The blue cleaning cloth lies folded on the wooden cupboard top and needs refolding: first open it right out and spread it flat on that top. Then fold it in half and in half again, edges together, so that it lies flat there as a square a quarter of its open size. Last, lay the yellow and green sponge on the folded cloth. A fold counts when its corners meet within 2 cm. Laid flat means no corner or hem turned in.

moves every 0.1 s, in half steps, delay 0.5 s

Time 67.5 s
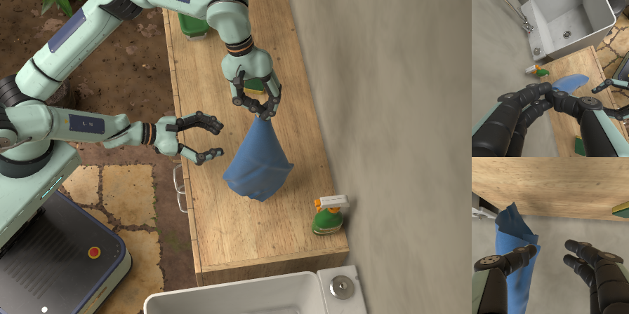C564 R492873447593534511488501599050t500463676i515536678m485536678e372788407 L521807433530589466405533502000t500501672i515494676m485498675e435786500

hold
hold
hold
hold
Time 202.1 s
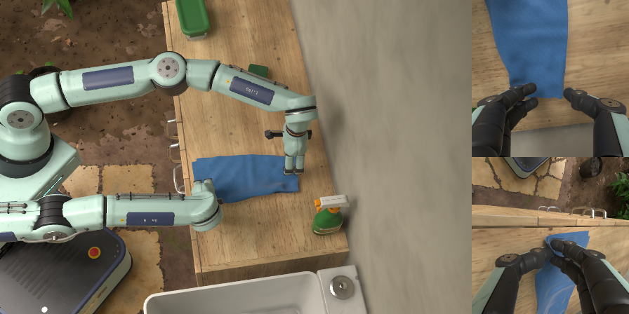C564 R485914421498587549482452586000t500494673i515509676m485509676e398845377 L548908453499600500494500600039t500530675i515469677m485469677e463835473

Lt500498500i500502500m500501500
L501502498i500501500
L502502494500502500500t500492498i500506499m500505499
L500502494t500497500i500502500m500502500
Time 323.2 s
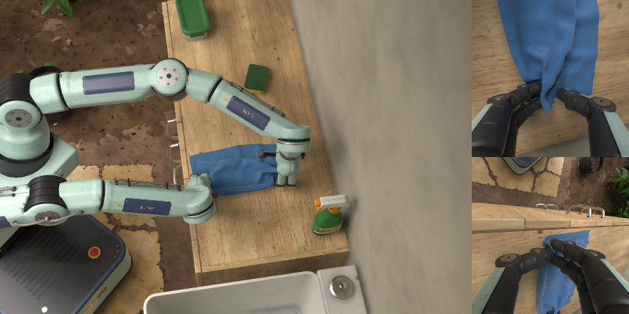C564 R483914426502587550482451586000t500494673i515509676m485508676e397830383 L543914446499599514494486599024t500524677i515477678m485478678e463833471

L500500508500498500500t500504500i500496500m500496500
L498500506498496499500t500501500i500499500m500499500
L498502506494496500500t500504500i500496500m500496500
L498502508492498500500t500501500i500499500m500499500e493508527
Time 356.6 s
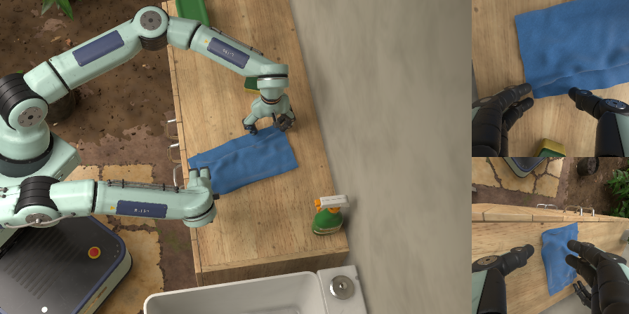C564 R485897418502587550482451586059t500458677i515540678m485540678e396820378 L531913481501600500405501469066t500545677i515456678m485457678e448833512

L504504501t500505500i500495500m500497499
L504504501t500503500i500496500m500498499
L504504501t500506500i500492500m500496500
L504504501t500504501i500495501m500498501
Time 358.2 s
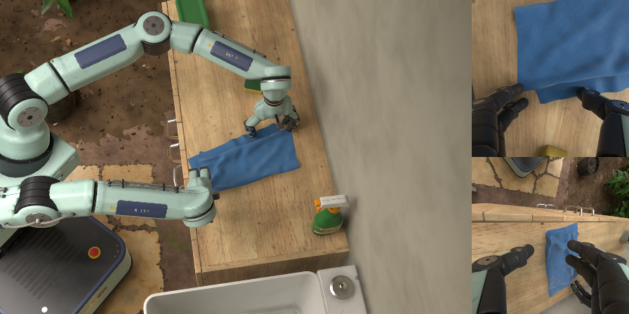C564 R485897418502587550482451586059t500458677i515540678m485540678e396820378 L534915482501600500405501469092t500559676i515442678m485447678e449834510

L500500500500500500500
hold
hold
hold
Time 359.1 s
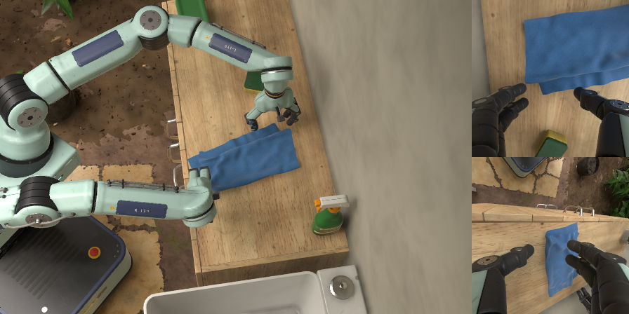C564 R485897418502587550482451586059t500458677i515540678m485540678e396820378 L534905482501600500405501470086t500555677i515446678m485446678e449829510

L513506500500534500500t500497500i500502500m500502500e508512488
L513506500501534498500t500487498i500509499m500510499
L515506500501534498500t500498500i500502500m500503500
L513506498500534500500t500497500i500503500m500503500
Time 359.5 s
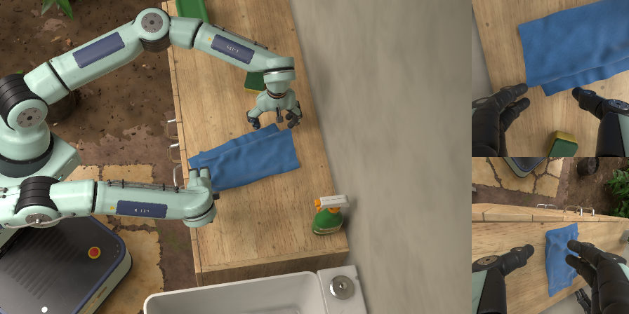C564 R485897418502587550482451586059t500458677i515540678m485540678e396820378 L536906482501600500401501489074t500549677i515452678m485452678e450829507

L513506498500534500500t500502500i500501500m500501500
L513506498502536501500i500501500
L511508499502534501500
L511512497500530500500
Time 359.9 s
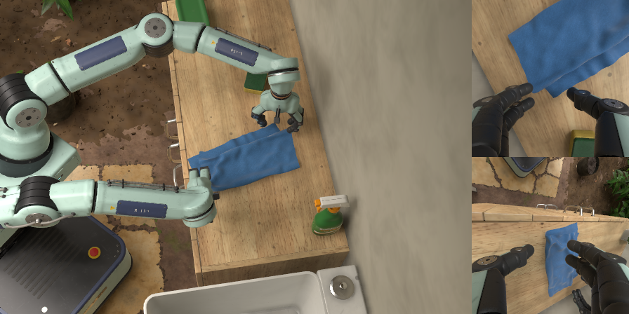C564 R485897418502587550482451586059t500458677i515540678m485540678e396820378 L539907482501600499401502515053t500537676i515462678m485462678e452831504

L511520499501524498500
L508530500501514498500
L502532501
L500522500e501522503
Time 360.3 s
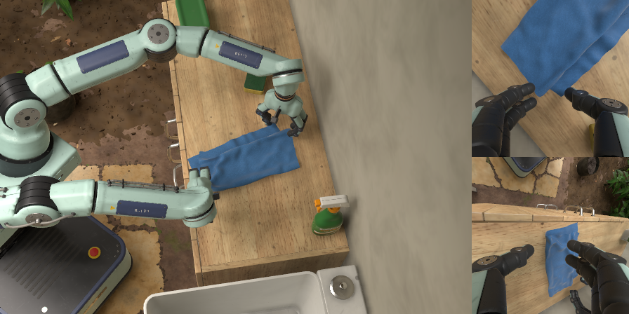C564 R485897418502587550482451586059t500458677i515540678m485540678e396820378 L542909481501600499408501539052t500538676i515463678m485463678e455832499

Li500501500m500502500e499512504
L497500501500496500500t500498500i500502500
L497500503500492500500t500489498i500509498m500509498
L496500505500492500500t500478494i500517496m500517496
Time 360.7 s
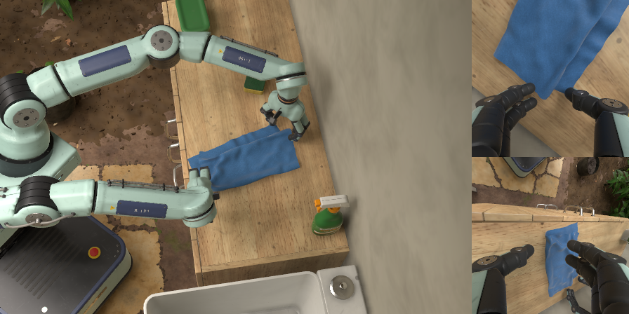C564 R485897418502587550482451586059t500458677i515540678m485540678e396820378 L543914481501600499415501552052t500538676i515463678m485463678e456835497

L498500506500490500500t500471491i500522494m500523494
L499500504500490500500i500518495m500518495
L497500503500490500500t500513506i500492504m500491504
L496500505500488500500
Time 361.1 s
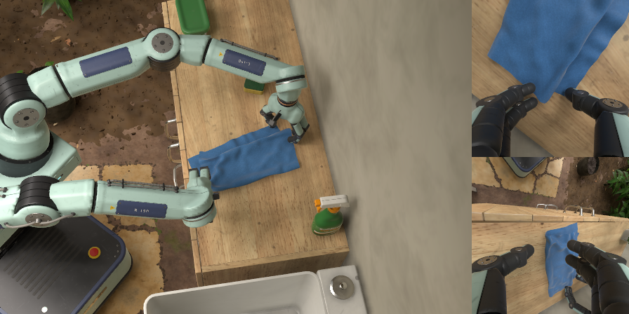C564 R485897418502587550482451586059t500458677i515540678m485540678e396820378 L543916482501600500414501551050t500537676i515464678m485465678e456837498

L497498503500490500500
Lt500507502
Lt500504501
L500500500t500502501i500500501m500501500
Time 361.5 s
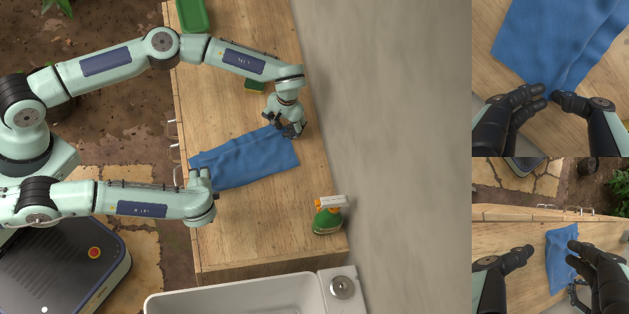C564 R485897418502587550482451586059t500458677i515540678m485540678e396820378 L543916483501600500411501545000t500509668i515486672m485487672e455837499

L499500502500496500500t500499500i500501500m500502500
L498502506500488500500t500494499i500505499m500505499
L496502507501484498500t500486496i500510497m500510497
L496502505501484498500t500481493i500515495m500515495
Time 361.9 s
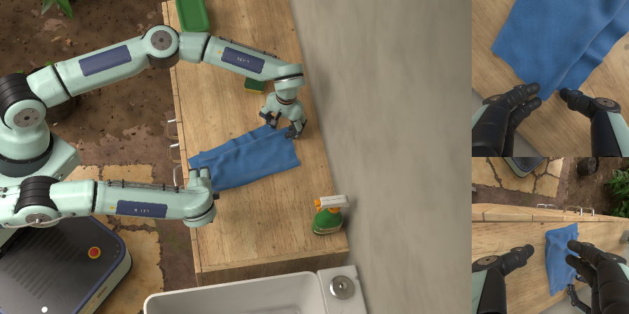C564 R485897418502587550482451586059t500458677i515540678m485540678e396820378 L542915483501600500408501540035t500529676i515472678m485471678e455836499

L496500505500484500500t500482493i500515495m500515495
L497498503498484499500t500490497i500509498m500509498
L496498505498482499500t500513506i500492504m500492504
L496500505500482500500i500489505m500489505
hold
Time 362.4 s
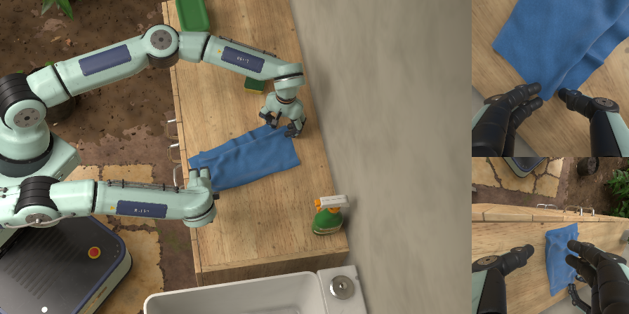C564 R485897418502587550482451586059t500458677i515540678m485540678e396820378 L542916484501600500405501532018t500520674i515479676m485479676e454836501

Lt500505502
L500500500
Lt500503502
L500500500
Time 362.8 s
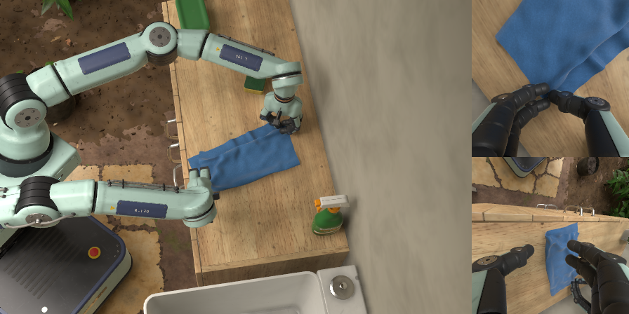C564 R485897418502587550482451586059t500458677i515540678m485540678e396820378 L541916485501600499402502520008t500515673i515484676m485485676e454836502

L498500499500496500500t500502501
L497502503500486500500t500496498i500503499m500504499
L497502503500480500500t500490497i500507498m500507498
Lt500488496i500509497m500509497
L500494500501496498500t500492497
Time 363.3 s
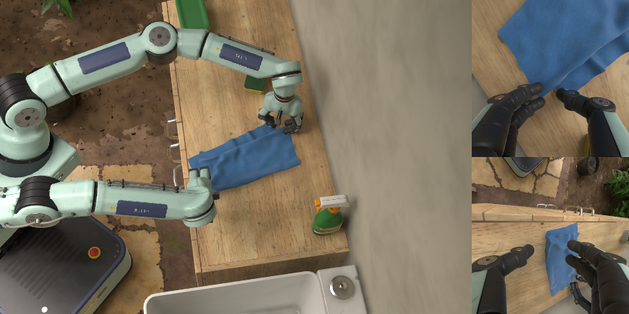C564 R485897418502587550482451586059t500458677i515540678m485540678e396820378 L541915485501600500401501517021t500522677i515479678m485479678e454836502

L500474500t500498500i500503500m500503500
L499456502t500510504i500493503m500493503
L500446500
L500460500
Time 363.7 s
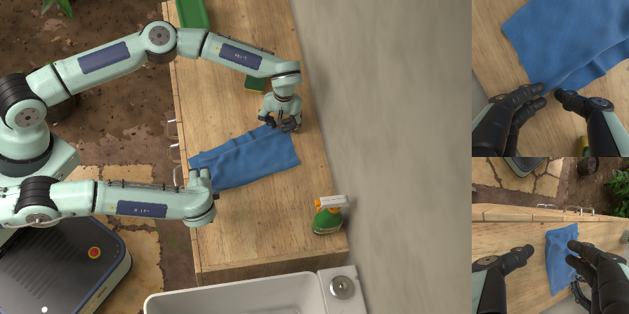C564 R485897418502587550482451586059t500458677i515540678m485540678e396820378 L541916486501600500400501507006t500514674i515485676m485485676e453836503

L500482500
hold
hold
L498494499
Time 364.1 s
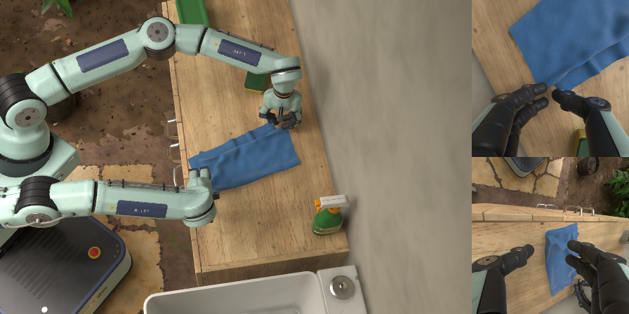C564 R485897418502587550482451586059t500458677i515540678m485540678e396820378 L541908486502600500400502507013t500519676i515482678m485483678e453831503

L498490499
L500490500
hold
hold
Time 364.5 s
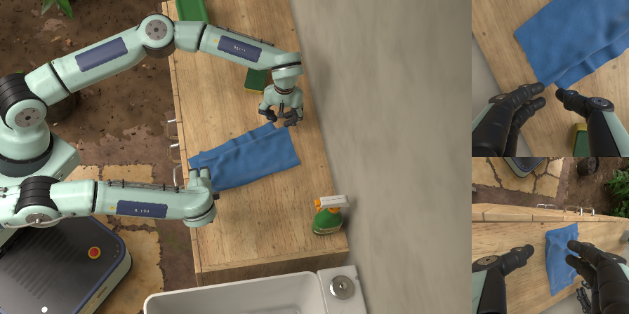C564 R485897418502587550482451586059t500458677i515540678m485540678e396820378 L541906486502600500400502507018t500521677i515480678m485481678e453829503

hold
R502502528490496491500t500504500i500496500m500496500 L489502503499514502500t500503500i500497500m500496500
R503506558481494481500t500507500i500493500m500493500 L479502506501530503500t500507500i500493500m500493500
R503504576476492476500t500510500i500490500m500490500 L473500512501536503500t500510500i500490500m500490500
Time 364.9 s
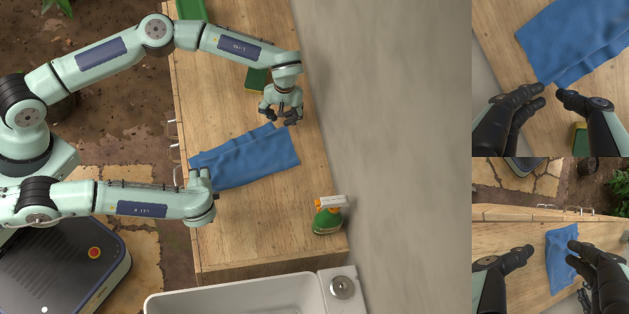C564 R485897418502587550482451586059t500458677i515540678m485540678e396820378 L541904486502600500400502507018t500521677i515480678m485481678e452828503

R504506573474492475500t500511500i500489500m500489500 L473500512501536504500
R507508571474492475500t500511500i500488500m500488500 L477500507501536504500
R506510573474492475500t500504499i500497499m500497499 L477502507503536505500e486496517
R504510575474492475500t500513496i500490497m500490497 L474502509503536503500
R502512574474492475500t500503500i500497500m500497500 L474502509501536503500
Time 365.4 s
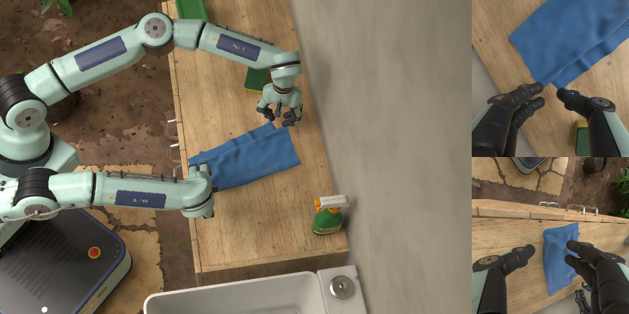C564 R485898425508590543476460589050t500463677i515536678m485536678e393815390 L538905487501600501402501521027t500526677i515476678m485476678e451827506

R499520571475492473500t500504499i500496499m500496499 L476502509501536504500
R498528566475490473500t500512496i500489497m500489497 L481506509503536505500
R494534553478492478500t500499501i500501501m500500501 L484510505503536505500
R494530540483494482500t500504500i500497500m500497500 L487512502501536503500
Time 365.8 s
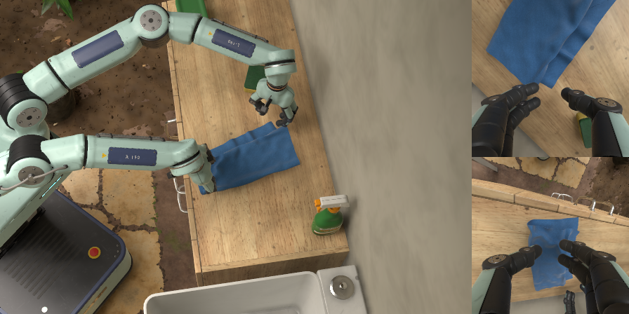C564 R487900440521594527465482592028t500474676i515525678m485525678e386814407 L533905489498600502411498546039t500532677i515470678m485470678e448825510

R497518522489496488500t500492503i500506502m500506502 L491518501501536503500e498508506
L495520503501532503500e504510499
L498514499501520503500e503508499
hold
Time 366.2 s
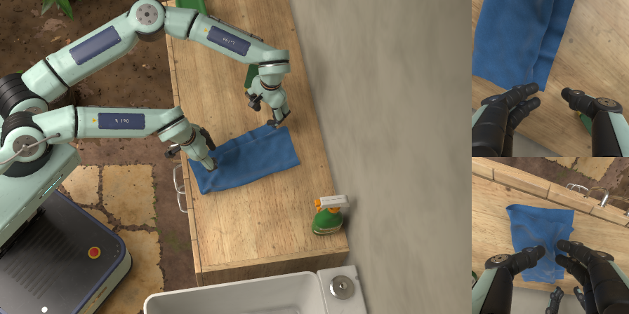C564 R487904454536592512458505591008t500485673i515516676m485516676e378820423 L528906491497600504426495568039t500532677i515470678m485470678e446823512

hold
hold
hold
R498512499 L500510500
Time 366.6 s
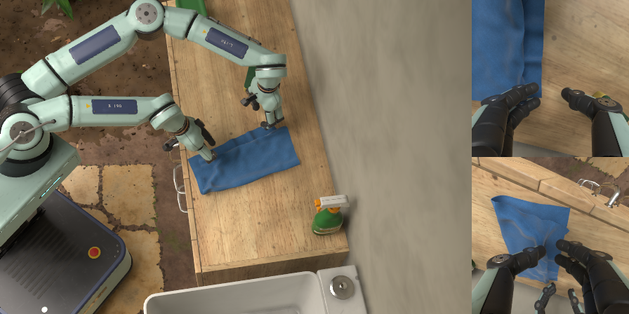C564 R487908458542590507456514589019t500479676i515521678m485521678e375822428 L527910492496600506445493583039t500532677i515470678m485470678e446824513

R498522499502502501500 L500522500
R500528500 L502526501
R500524500 L502522501502502501500
R498514499501500498500 L500512500
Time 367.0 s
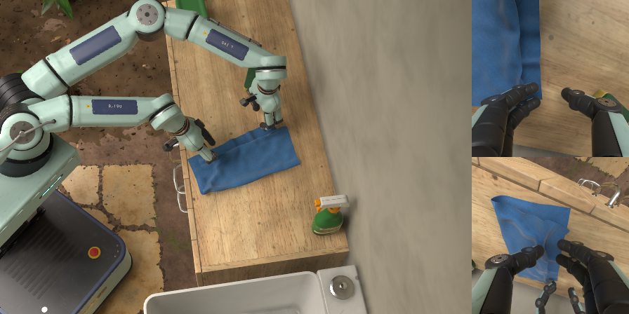C564 R487908458542590507456514589021t500478676i515522678m485521678e375822428 L527910491496600506446493584039t500532677i515470678m485470678e446824513

L498504499500500500500
R500500500 Lm500499500
hold
hold
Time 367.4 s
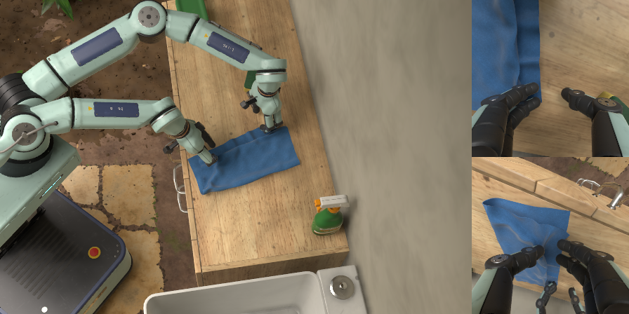C564 R487913458542591507457513589021t500478676i515522678m485521678e376825428 L527915492495600507447492584039t500532677i515470678m485470678e447827512

R500502500 L503504503
R500504500i500500501 L507502504m500499501
L511502506i500499501m500498501
L511502506
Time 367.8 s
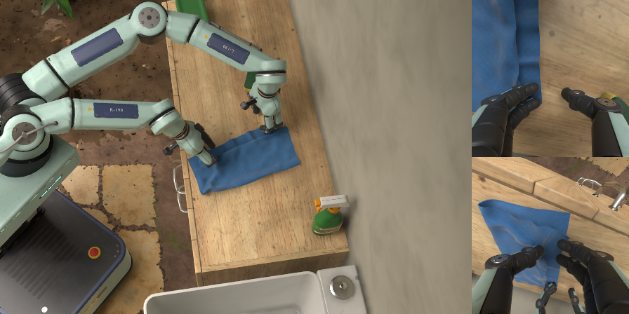C564 R486913458543590507457513589021t500478676i515521678m485521678e375824428 L527915492496600506447492584039t500532677i515470678m485470678e447827512

L510504507
L509504505i500498500
L505504504i500498500
Ri500502501
hold
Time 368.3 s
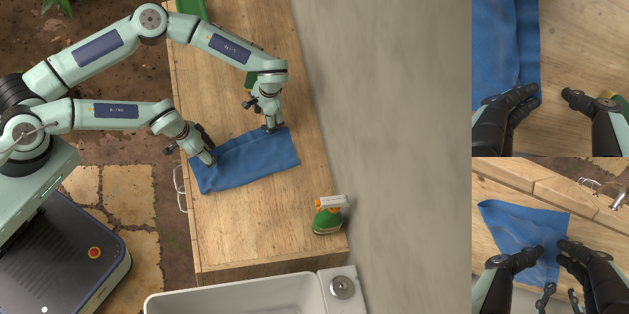C564 R486913458543590507457513589021t500478676i515521678m485521678e375824428 L528915492496600506447492584039t500532677i515470678m485470678e448828511

hold
R497504497 L501504503
R494502494 L503504503
R490504493 L503504503
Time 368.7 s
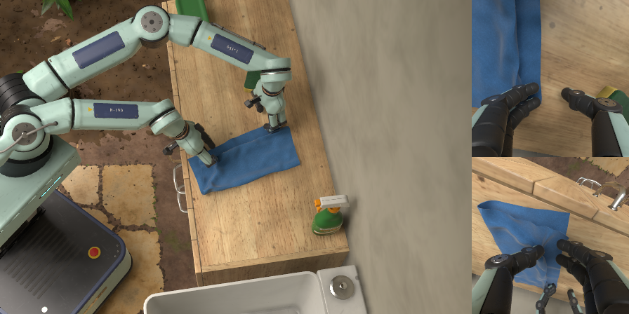C564 R486913458543590507457513589021t500478676i515521678m485521678e375824428 L530915493496600506447492584039t500532677i515470678m485470678e449828510

R488504492 L503504503
R484504491i500502500 L505504504
R484504491 L505504504
R485502489
R485502489i500503501 L503504503m500498501
R482502490
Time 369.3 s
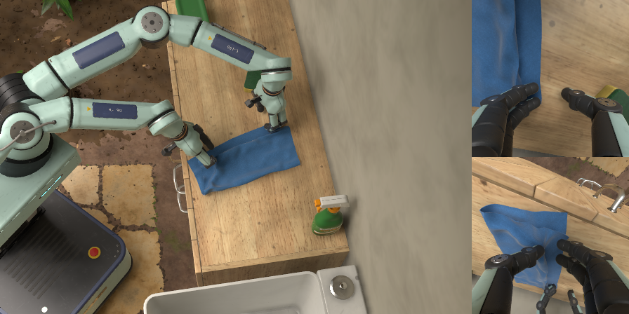C564 R485913457543590508457513590021t500478676i515521678m485521678e374822429 L530915493496600506447492584039t500532677i515469678m485470678e449828509

R484502491
R486502491 Li500499501
R488504492 Lm500497500
R490502493
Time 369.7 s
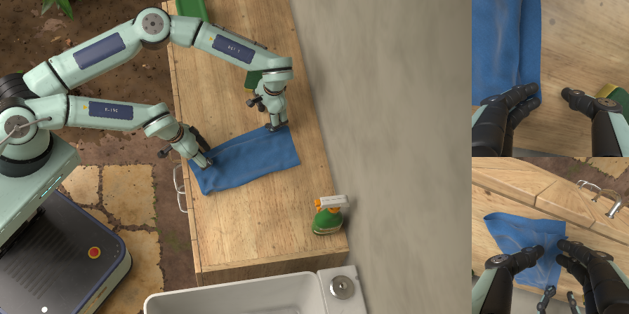C564 R482913455543590508457513590021t500478676i515522678m485521678e371817431 L531915494496600506447492584039t500532677i515469678m485470678e449829509

R492502493
R495504496
Ri500501501
Lm500499501
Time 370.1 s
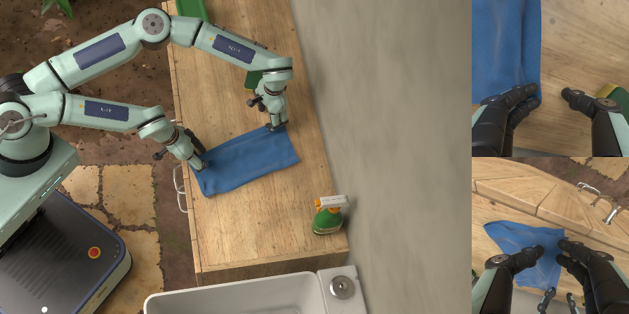C564 R479913453543590508457513590022t500478676i515522678m485521678e369814432 L531915494496600506447492584039t500532677i515469678m485470678e449829509

hold
hold
R497504497e501496496 L501504503i500499500m500499501
R495504496e499492496 L503504503
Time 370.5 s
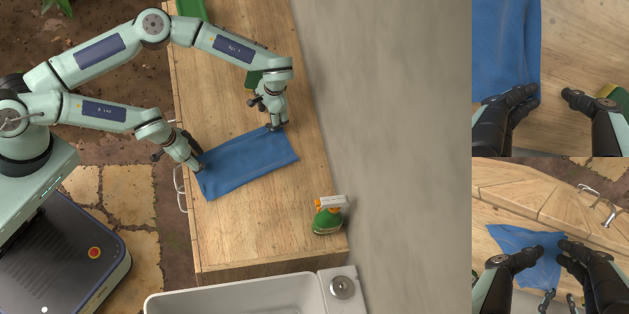C564 R477913453543590507457513590021t500478676i515522678m485521678e369813432 L531915494495600506447492584040t500532677i515470678m485468678e449829509

R494502494 Lm500500501
L503504503
R497498497
R498490499 L501502503m500499500
R500478500 L499496502m500499500
R502468501i500500499 L499486502
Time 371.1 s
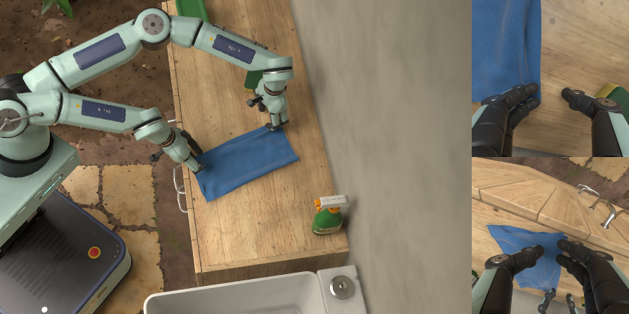C564 R477913452543590508457513590021t500478676i515521678m485521678e369811431 L532915494496600506447492584040t500532677i515469678m485469679e450829508

R500460500i500499499 L499472502m500500499
R500456500 L499462504
R500462500 L499456504i500501500m500501500e493478502
R500474500 L499458502e496482501
